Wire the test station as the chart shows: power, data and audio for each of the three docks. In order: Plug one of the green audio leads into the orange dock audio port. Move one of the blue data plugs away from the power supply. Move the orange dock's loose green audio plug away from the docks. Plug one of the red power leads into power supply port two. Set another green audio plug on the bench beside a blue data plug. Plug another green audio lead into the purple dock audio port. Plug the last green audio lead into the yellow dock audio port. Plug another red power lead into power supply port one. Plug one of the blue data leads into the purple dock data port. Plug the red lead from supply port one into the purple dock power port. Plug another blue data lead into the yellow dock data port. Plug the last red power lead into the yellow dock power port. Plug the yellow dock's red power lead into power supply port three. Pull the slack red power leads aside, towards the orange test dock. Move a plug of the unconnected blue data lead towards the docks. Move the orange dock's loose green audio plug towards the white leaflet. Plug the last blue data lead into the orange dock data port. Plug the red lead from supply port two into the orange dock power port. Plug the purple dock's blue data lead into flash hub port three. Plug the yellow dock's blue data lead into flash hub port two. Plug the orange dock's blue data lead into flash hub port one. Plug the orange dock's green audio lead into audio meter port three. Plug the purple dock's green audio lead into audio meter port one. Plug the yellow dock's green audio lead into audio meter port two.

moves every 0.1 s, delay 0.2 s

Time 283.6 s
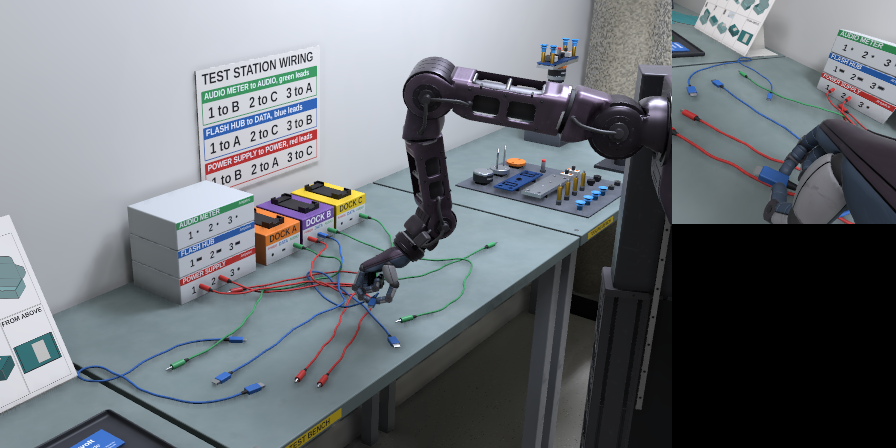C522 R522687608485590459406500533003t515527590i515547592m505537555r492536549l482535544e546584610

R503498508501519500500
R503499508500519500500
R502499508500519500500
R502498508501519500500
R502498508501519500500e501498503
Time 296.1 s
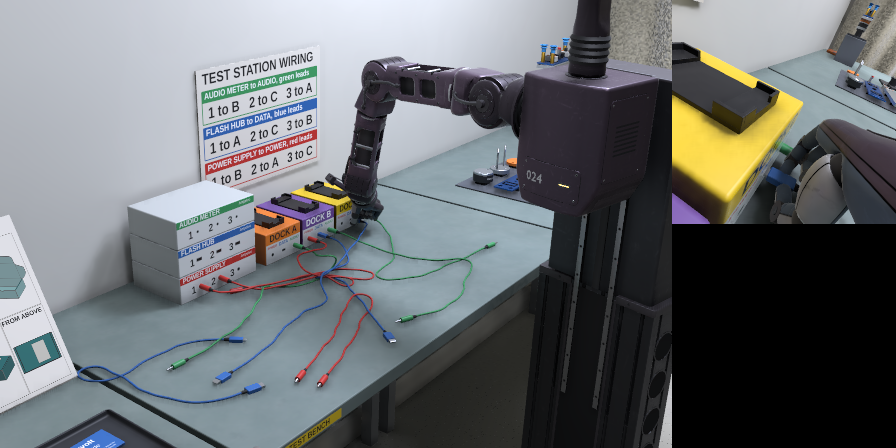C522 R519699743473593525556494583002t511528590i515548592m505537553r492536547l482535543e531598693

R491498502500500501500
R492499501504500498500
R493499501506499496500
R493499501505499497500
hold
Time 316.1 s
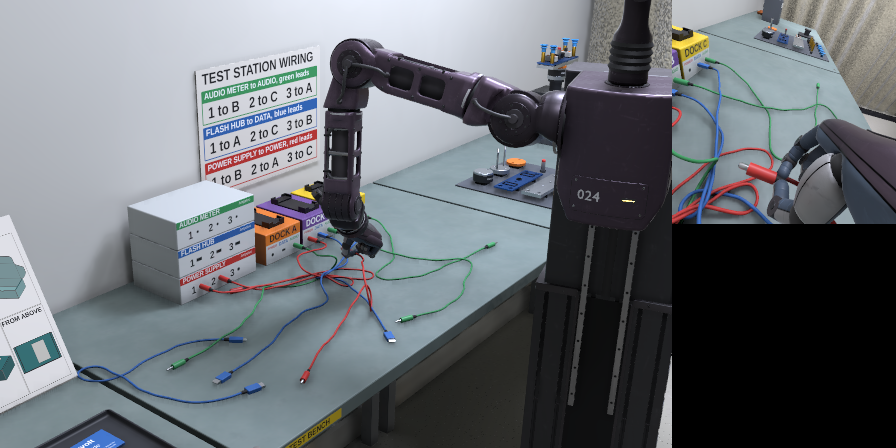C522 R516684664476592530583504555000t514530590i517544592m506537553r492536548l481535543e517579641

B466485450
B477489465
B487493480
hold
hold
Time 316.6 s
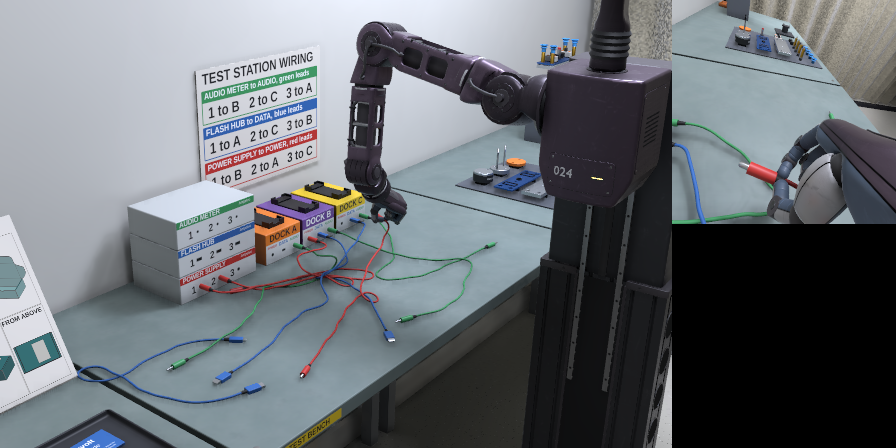C522 R534684708482592534593504536000t514530590i517544592m506537553r492536548l481535543e530578685

hold
hold
hold
R500500502500498500500
R499500503500496500500
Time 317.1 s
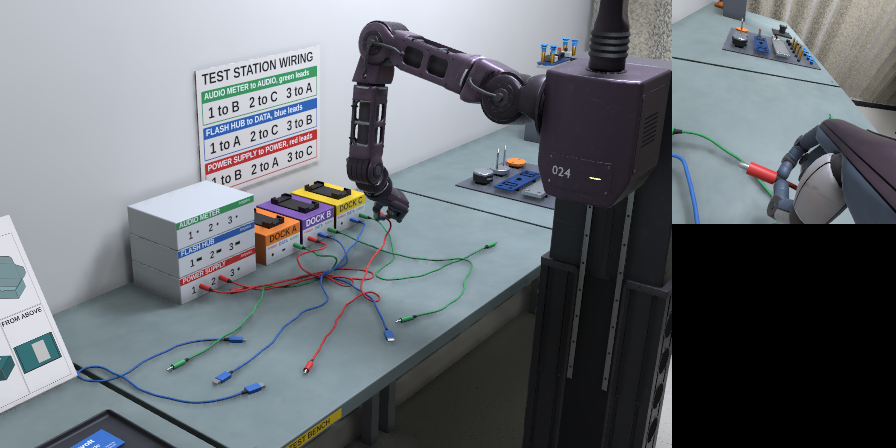C522 R535684709483592535593504536000t514530590i517544592m506537553r492536548l481535543e531579687

R498501507500492500500
R497502511500489500500
R495503516500486500500
R494503519500484500500
R494504520500483500500
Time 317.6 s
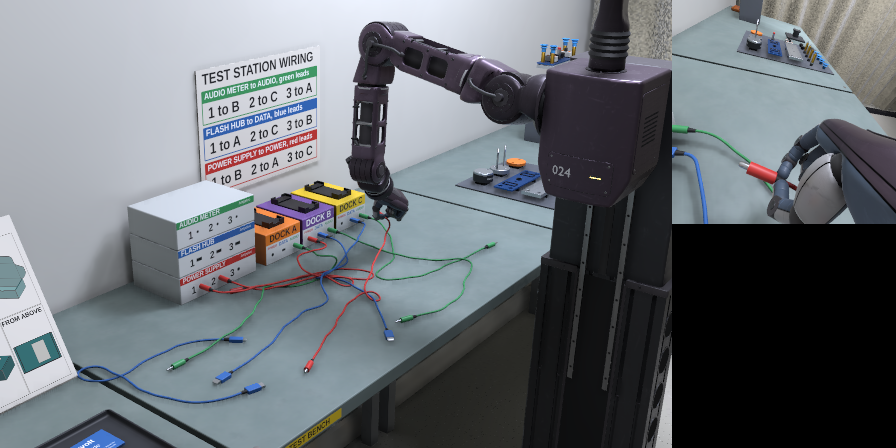C522 R534684712480592533590504543000t514530590i517544592m506537553r492536548l481535543e530579687

R493506519500483500500t501507497i500494496
R492510518500486500500t502508497i501493496
R491513516500490500500t502509496i502492495r500500499
R489517514500494501500t502509495i502491494
R489519511t502511494i500490493
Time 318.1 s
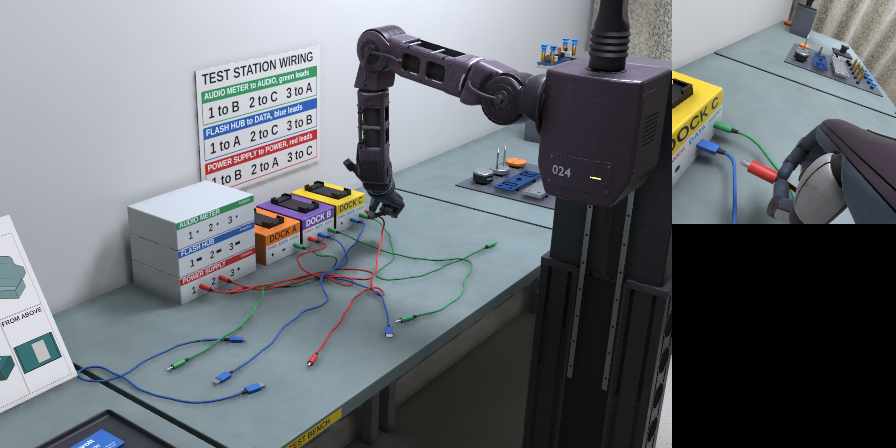C522 R530687721472593526575504566000t514530590i516544592m506537553r492536548l481535543e529582687

R490518508501499500500
R491516506t502509495i502491494m500501499
R494511504t502508496i502492495
R496507502t501505498i501495497
hold
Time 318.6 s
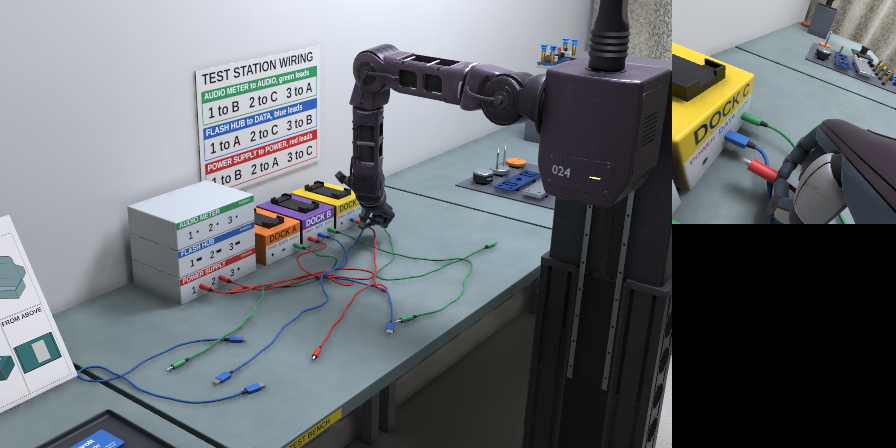C522 R524697728470592524570503572000t514531590i516543592m506537553r492536547l481535543e528592686

Rm500500501
hold
hold
R498500500
R495501501500499500500
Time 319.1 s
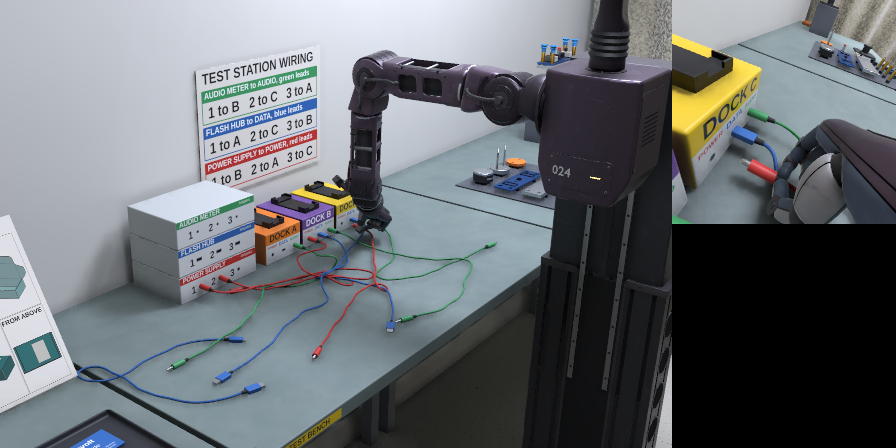C522 R523699729470592524570504572000t514531591i516544592m506538553r492536547l481535543e527594686

R492502503500498500500
R491501504500497500500
R491500504
R493500504
R494500504t501506497i501494497r500500501
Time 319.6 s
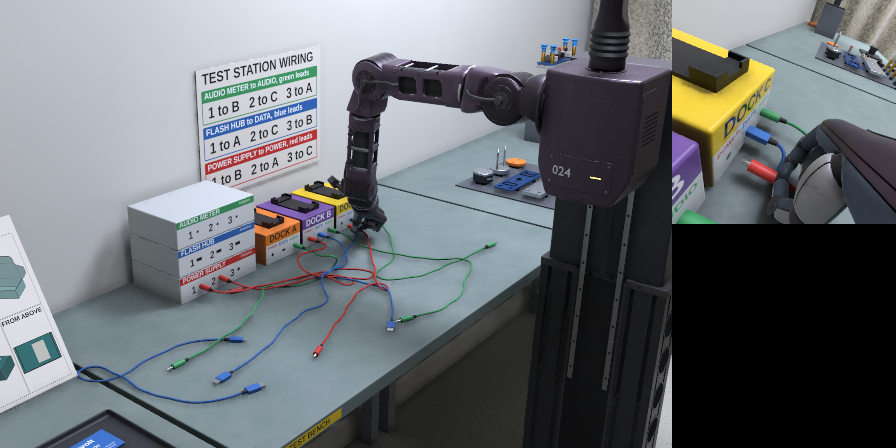C522 R520700731470592523567504574000t514530591i516544592m506538553r492536547l481535543e527596686

R495500504t501507497i501493496
R496499503t501508496
R497499502t502509495i502491494r500500499
Rt502510495
Rt502511494i502490493
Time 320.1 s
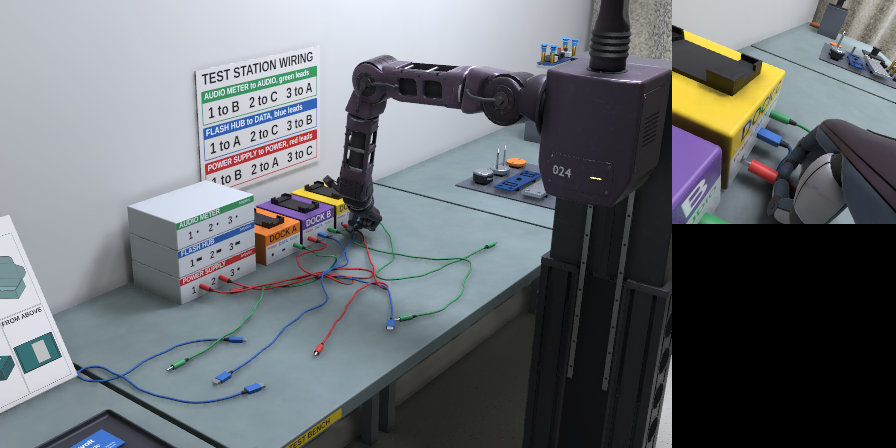C522 R517700732470592523567504574000t514531591i516544592m506538553r492536548l481535543e527597686

hold
Rm500500499
hold
Rt503515491i503486490
R499498502t503516490i503485489
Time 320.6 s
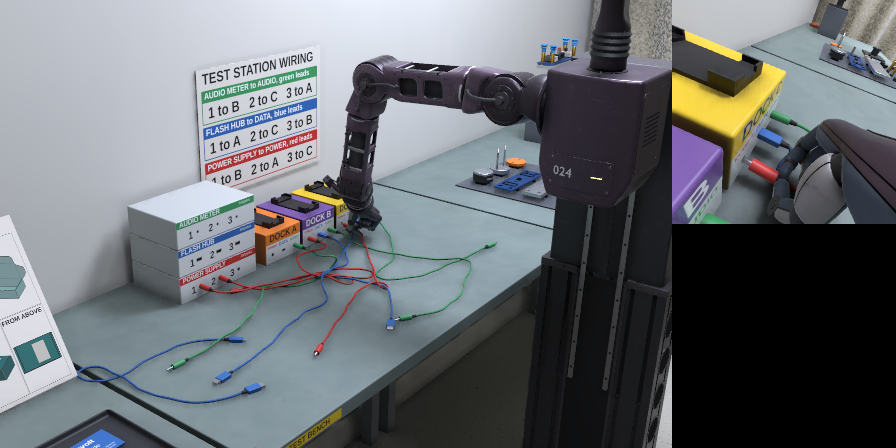C522 R517700732470592523567504574000t514531590i516543592m506538553r492536547l481535543e527597686

R499496502
R498495502
R497496503
R495496505
R494497505
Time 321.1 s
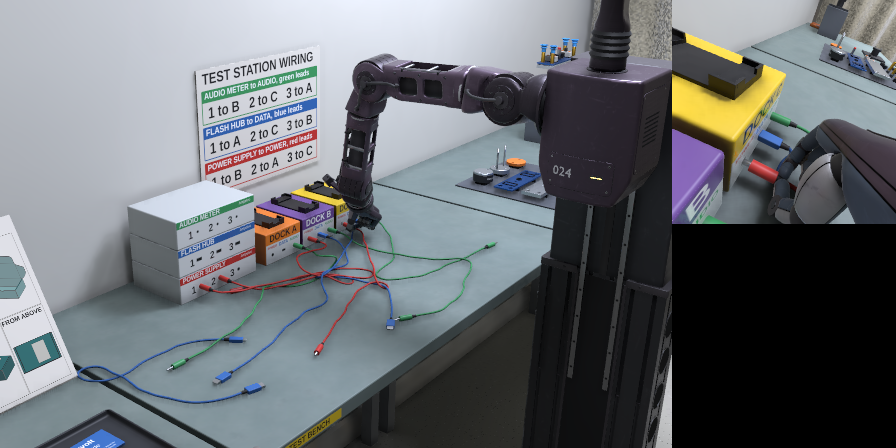C522 R517699732470592523567504574000t514531590i516543592m506538552r492536547l481535543e527596686

R492497506
R492498505
R491498505
hold
hold
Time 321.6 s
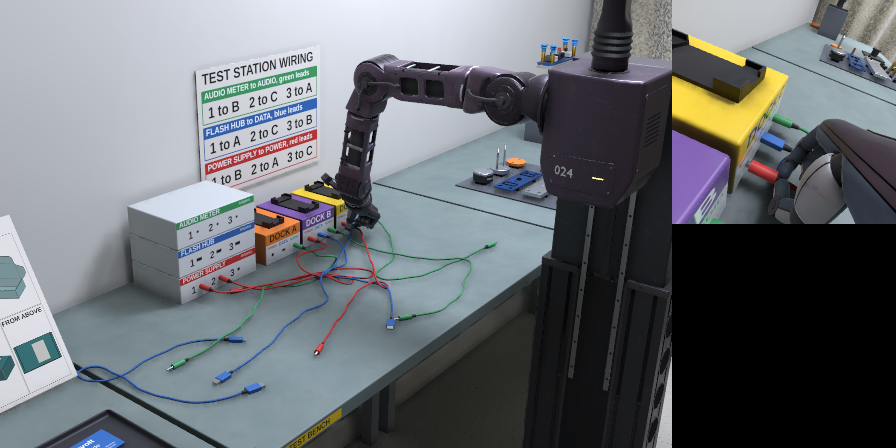C522 R516699733470593523568504574000t513531590i516544592m506538552r492536547l481535543e527597686

R492497506
hold
R492496507
hold
hold
R494497505
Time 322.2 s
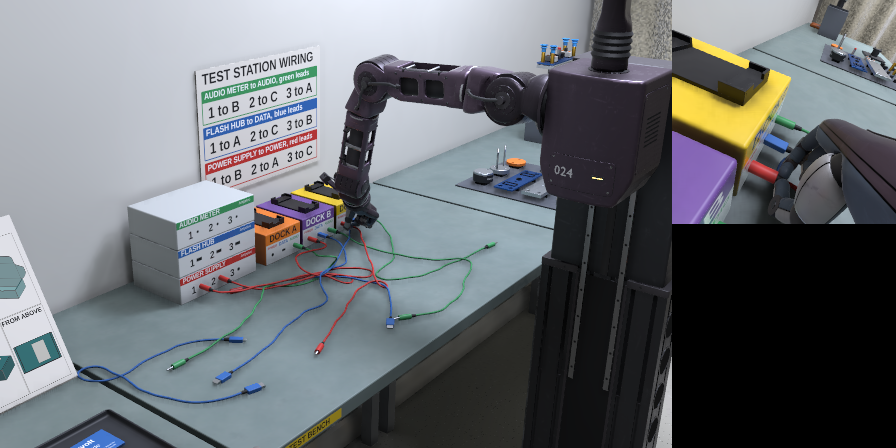C522 R516699733470593523568504573000t513531590i516544592m506538552r492536547l481535543e527597686

hold
hold
R495497504t503514492i503486491
R497497503t503513493i503488492
R500497501t503512493
R502497500t503511494i503489493
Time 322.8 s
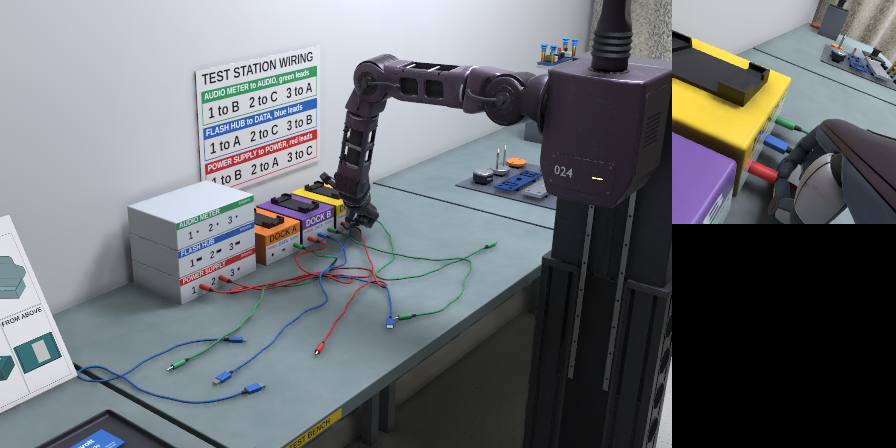C522 R516699733470593523568504573000t513531590i516544592m506538552r492536547l481535543e527597686

R504498499
R505498498t502511494i502490493
Rt502511494
hold
R503498499i502491494
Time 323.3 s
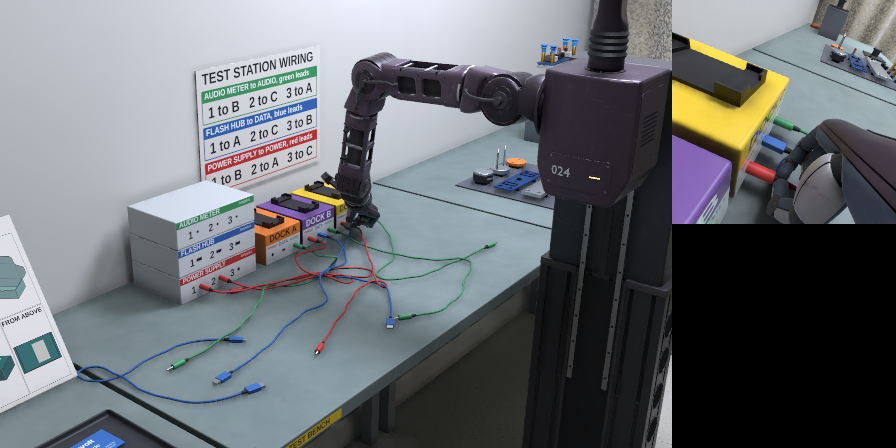C522 R516699733469592523567504574000t514531591i516543592m506538552r492536547l481535543e527595686

Rt501510495
hold
R501499499
hold
hold
hold
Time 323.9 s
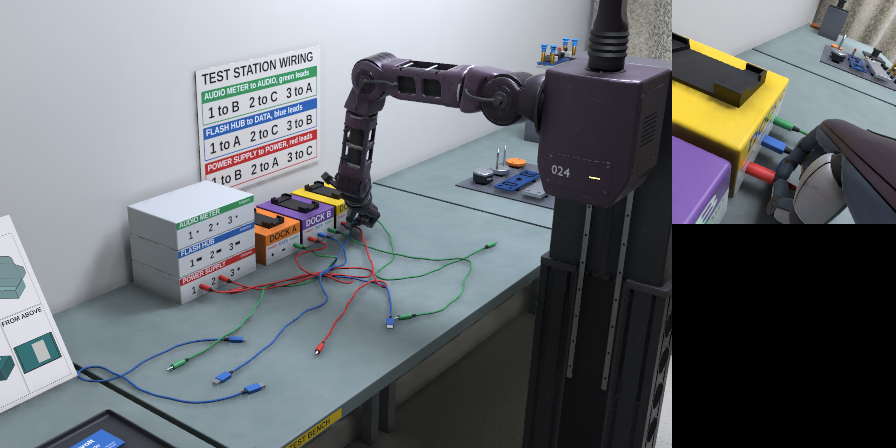C522 R516699733470592523568504574000t514531591i516543592m506538552r492536547l481535543e527595686

R501499499
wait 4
R502499499t501509495i501493495m500500501r500500501l500500501
R503498499t501503497i501500497m500498503l501499503
R503498499t500497499i498507499m500500506r500498505l501498506
Rt499495500i496509499m500499508r500498507l500499504
Rt499495500i497511501m500500507
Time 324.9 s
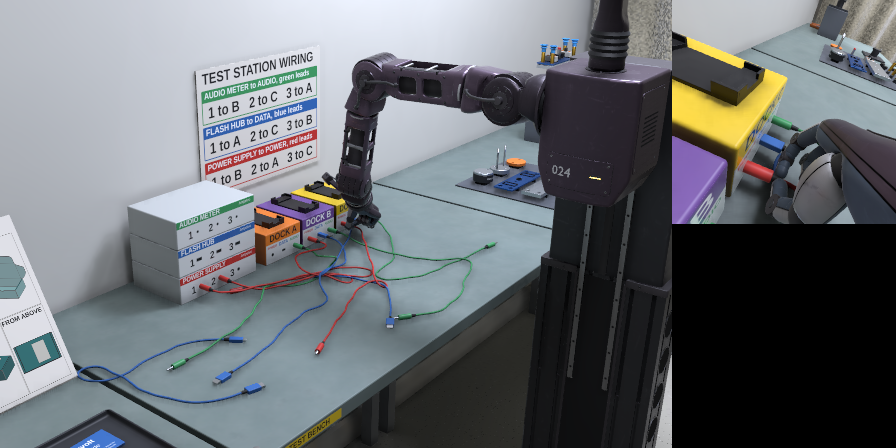C522 R517699733470592523568504574000t516530591i519544593m506538553r492536548l481535544e527595686

Ri497509501l500500501
Ri498508501r500500502l500500501
Rl501499502
Ri498505501l500500501
hold
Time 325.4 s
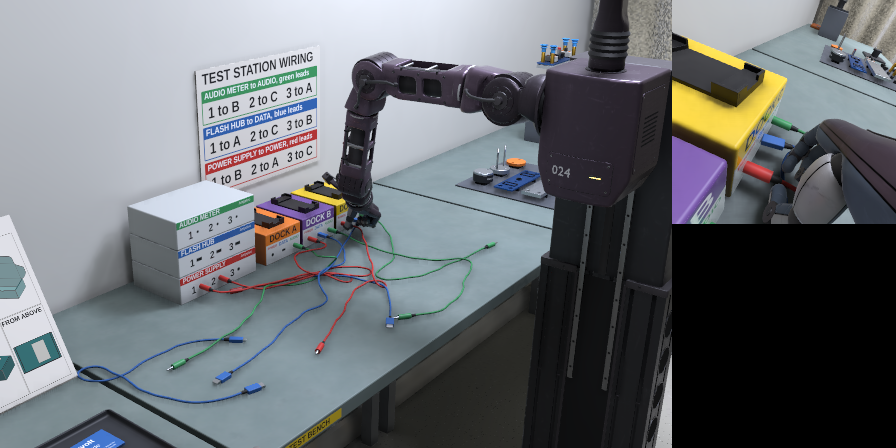C522 R517698733470592523567504574007t515525590i515553591m506537562r492534555l482533548e527595686

Ri498503501l500500501
Ri498503502
Rt500501500i498502502
Ri499502502
Ri499501501
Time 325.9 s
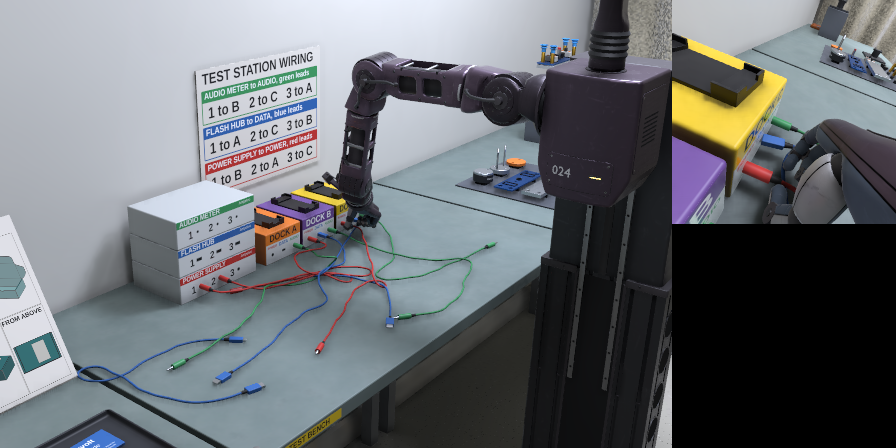C522 R517698733470592523567504574009t514525590i514555591m506537562r492534556l482533550e527595686

hold
Ri499501500
R501498500i499501500
R502495499i499500500
R504491497
R507483493
R511476490i500499499
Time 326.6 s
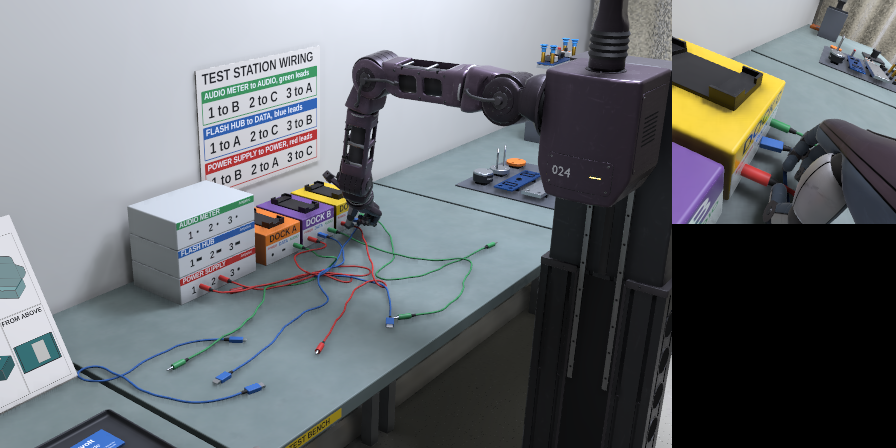C522 R517697733470592523567503574007t515526590i514555592m506537562r492534556l482533550e527594686

R514472487
R515472487
R513478489i500499500
R509486492
R504493496
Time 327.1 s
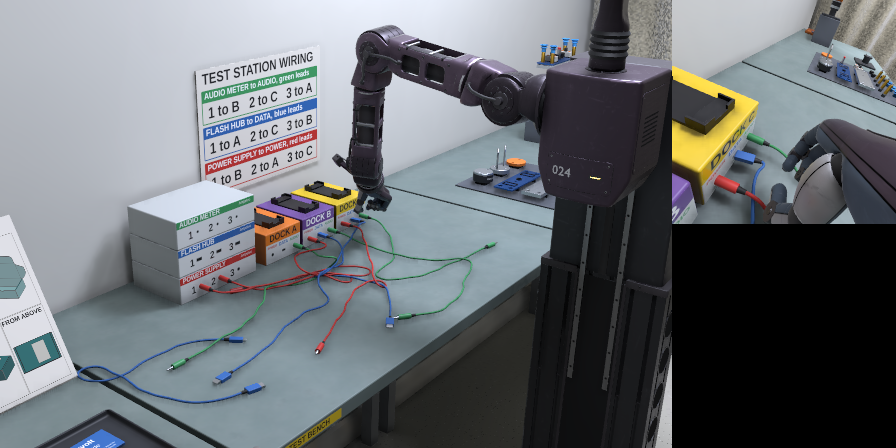C522 R523685728469592523567504574007t515526590i515554591m506537562r492534556l482533550e529581686

hold
hold
R501500499
B503502505
B511506516
B521512532
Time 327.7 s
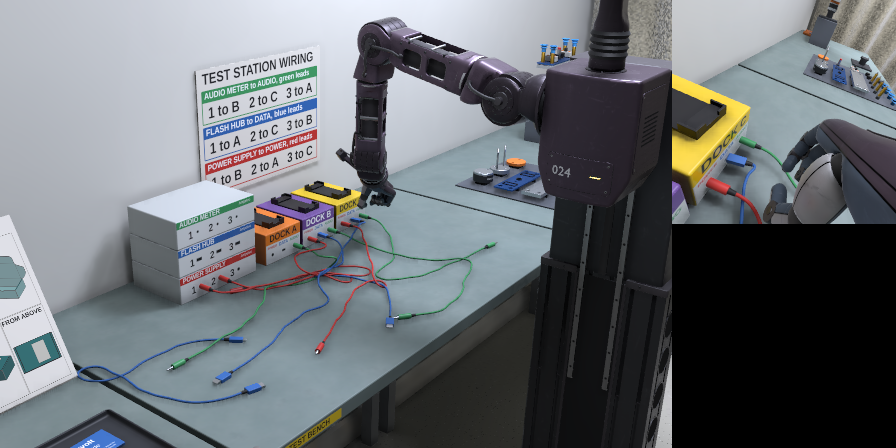C522 R525682727470592523567504574007t515526590i515554592m506537562r492534556l482533550e530577686

R499498494 B530518547
B537522558
B543526566
B545528570
B544527569
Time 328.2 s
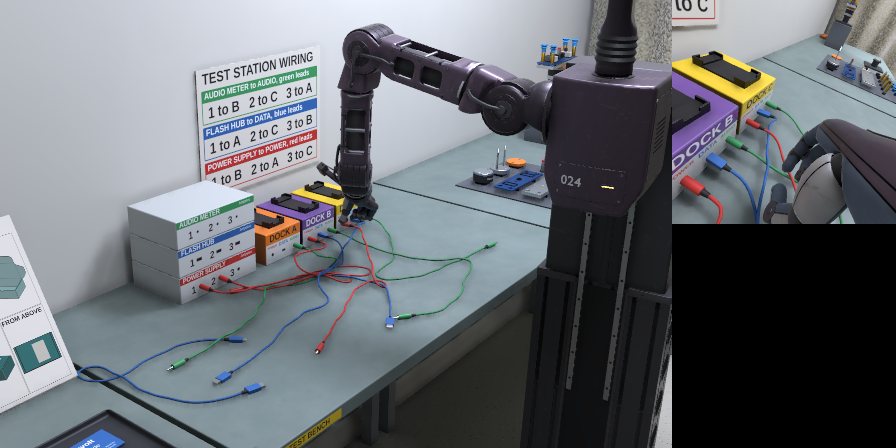C522 R510683697467592519557504582007t515526590i515554592m506537562r492534556l482533550e521577658

B540524563
B536522556
B527517543
B518510528
B508504513
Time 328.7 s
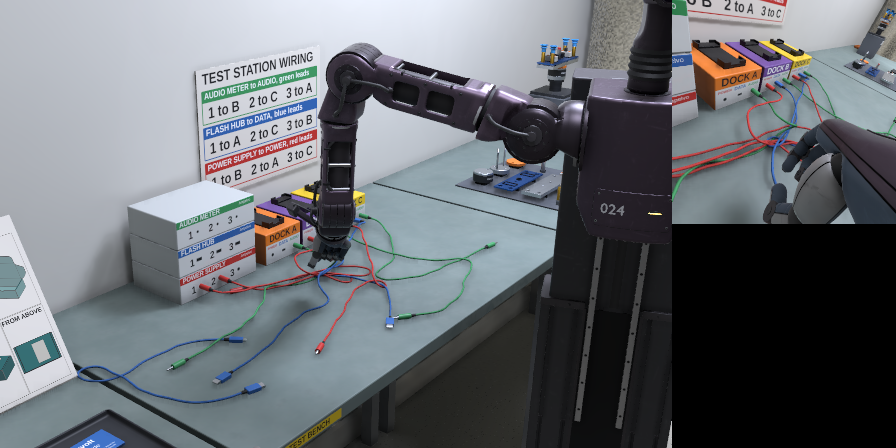C522 R494682639463592511535503594007t515526590i515554592m506537562r492534556l482533550e514577604

hold
hold
hold
hold
hold
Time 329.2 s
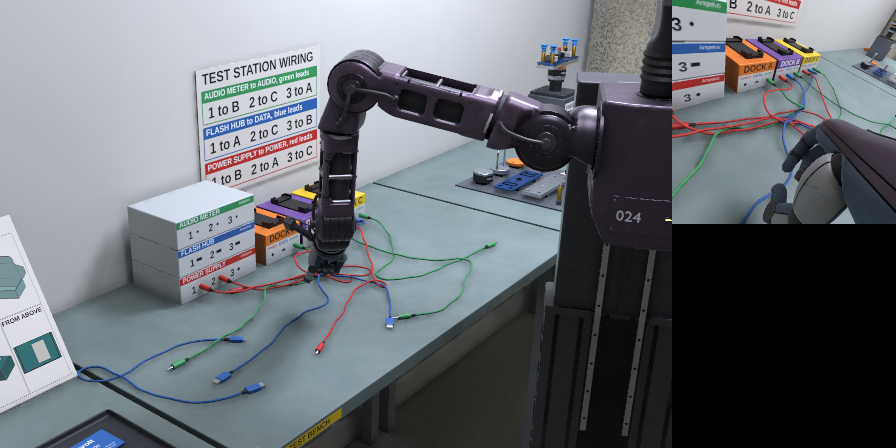C522 R492683628463592508530504595007t515526590i515554592m506537562r492534556l482533550e514578592

hold
hold
hold
hold
hold
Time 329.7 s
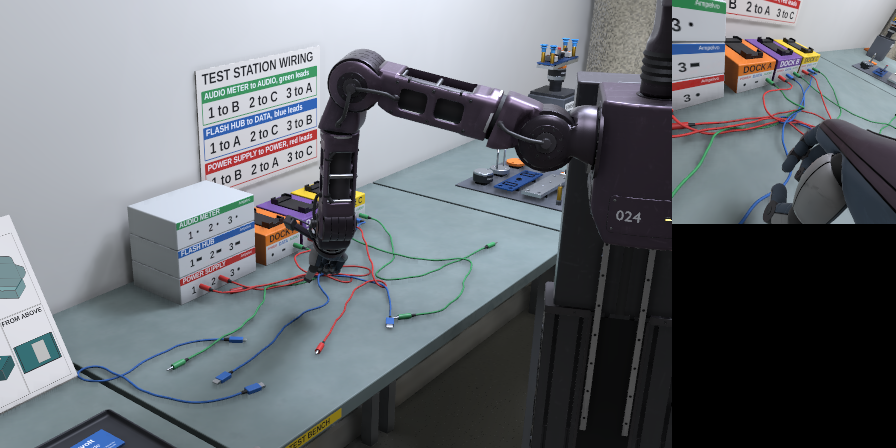C522 R493683627463592508530504595007t515526590i515554592m506537562r492534556l482533550e514577592

R501499498500498500500
R502500497500496500500t500499500
R503500495500492501500
R503500493501489501500i500501500
R504500491501486501500t500499500
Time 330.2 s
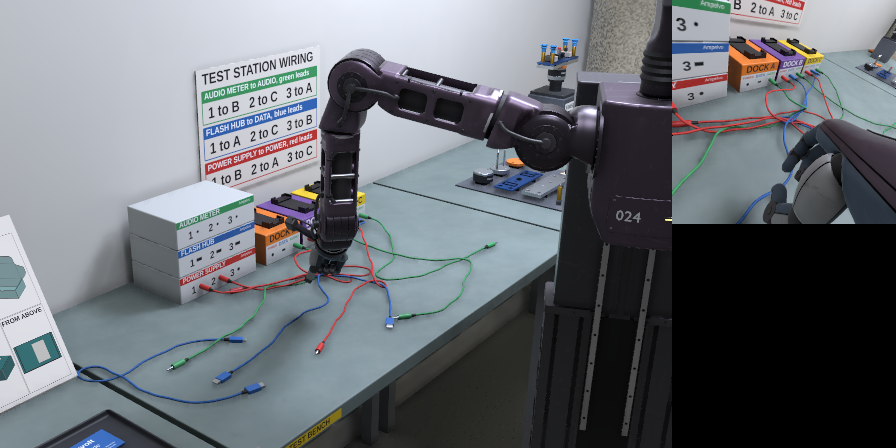C522 R493683627462592507526504596007t514526590i515554592m506537562r492534556l482533550e514577592

R504500490501483501500
R504500489500481501500
R505501489500481501500
R505501488500481501500
R504501488501480501500
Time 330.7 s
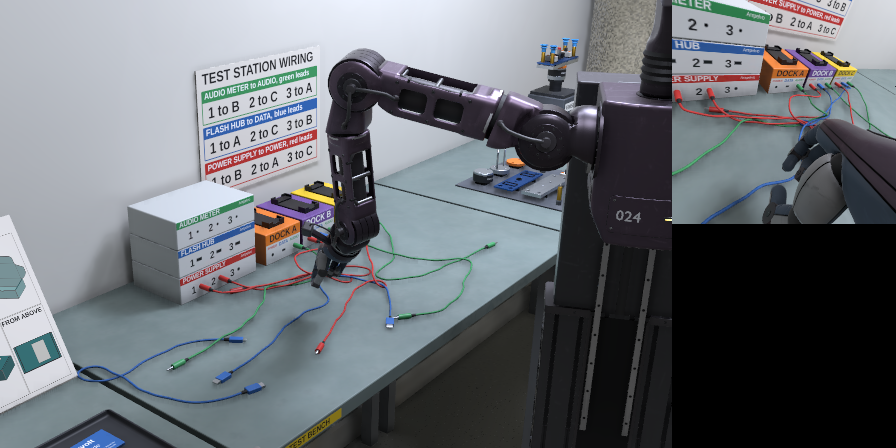C522 R494683622460592497498503600008t514525590i515555592m506537562r492534556l482533550e515577593

R504501488500481501500
R505501489500481501500
R504500489500481501500
R504500489500480502500
R504501488500480502500
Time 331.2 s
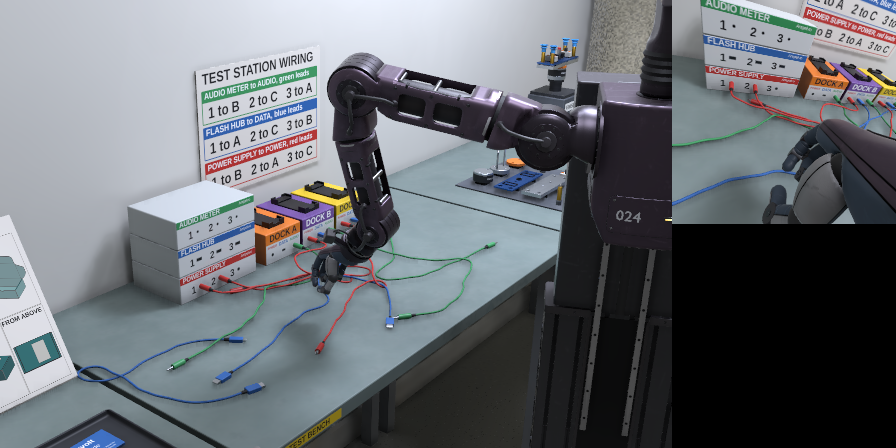C522 R496684616462591484464502593009t514525590i515555592m506537562r492534556l482533550e514579594

R504501488500481501500
R504500489500481501500e500505503
R504500489499481501500
R504501488499480501500
R504501489500480501500
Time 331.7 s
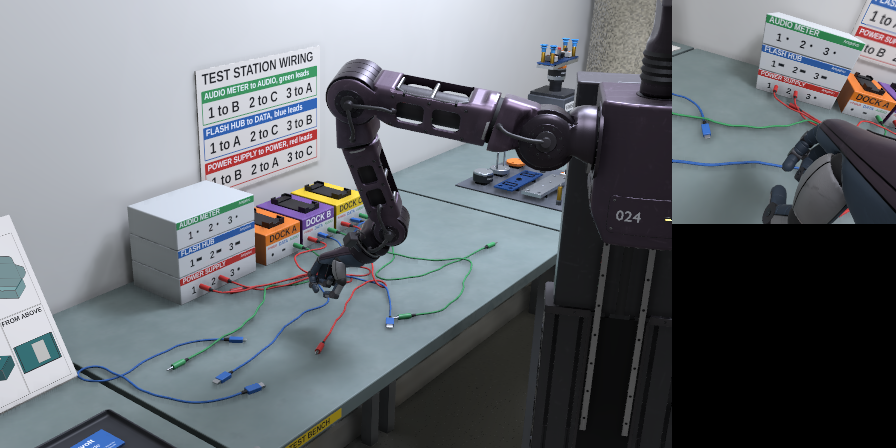C522 R498684610468590471434501576009t514525590i515555592m506537562r492534556l482533550e514582594

R504500488500481501500
R503501488499481501500
R503502489499482501500
R503504490499483501500
R503509491499485501500
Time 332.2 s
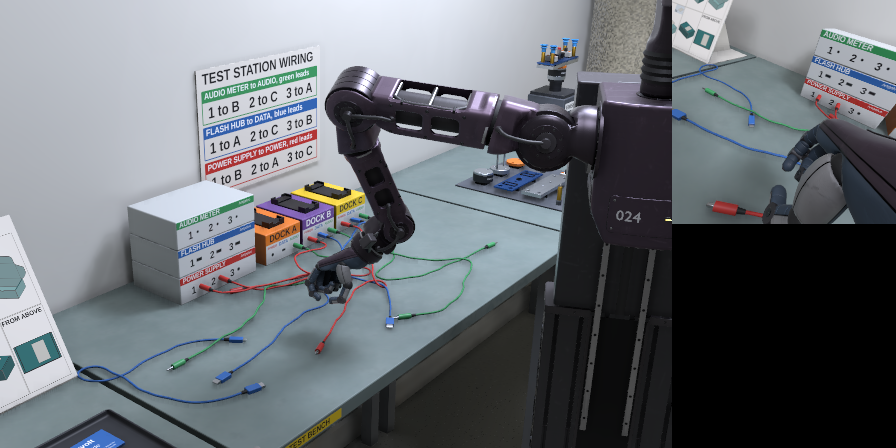C522 R500685604479590461412501548009t514525590i515555592m506537562r492534556l482533550e513586594

R502514493500488501500
R501517495500493500500
R501517497500496500500
R501515498
R501510499
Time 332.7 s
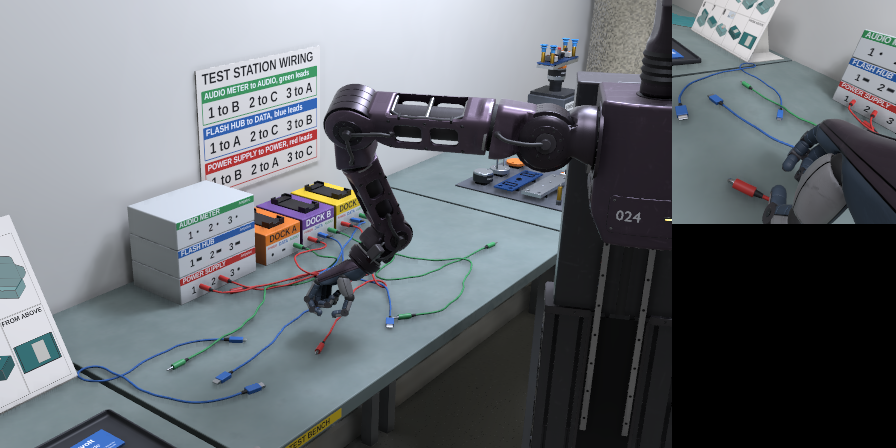C522 R501690601486589457405500530009t514525590i515555592m506537562r492534556l482533550e513593594

R501505499
hold
hold
hold
R499502497
R497505494
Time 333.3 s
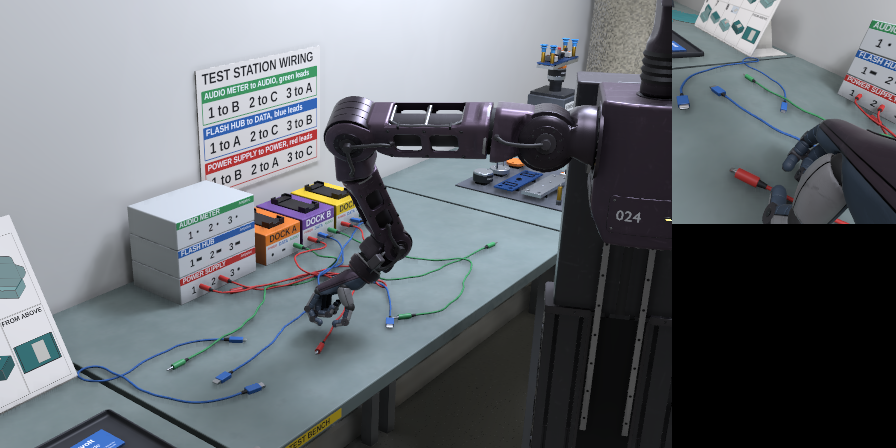C522 R501695601487589457404500528009t514525590i515555592m506537562r492534556l482533550e513598593

R495510491
R494513490500499500500
R496514491
R498513495
R500510498
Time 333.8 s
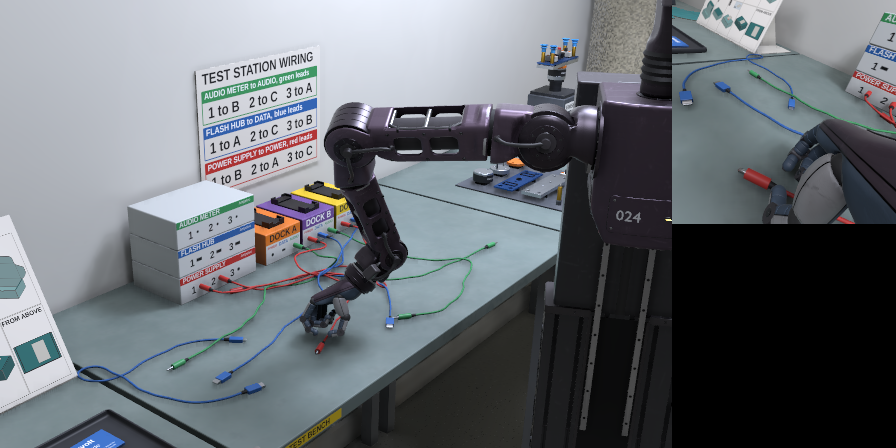C522 R498700597488589456404500528009t514525590i515555592m506537562r492534556l482533550e513600593

R501506499
hold
hold
Rt500505500i500495500
hold
hold
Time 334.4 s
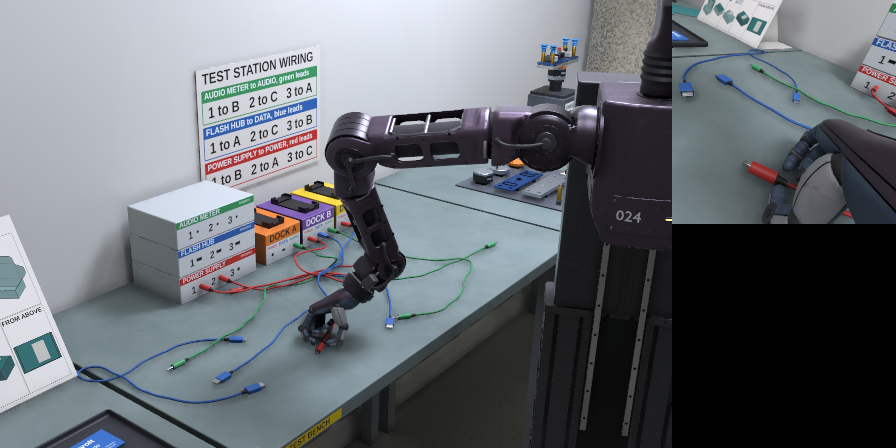C522 R498703597488589456404500528009t514525590i515555591m506537562r492534556l482533550e513604592

Ri501495500
R500501499i501495500
Rt500502500i501495500
R500500499t500503500i501495500
Rt500501500i499500500
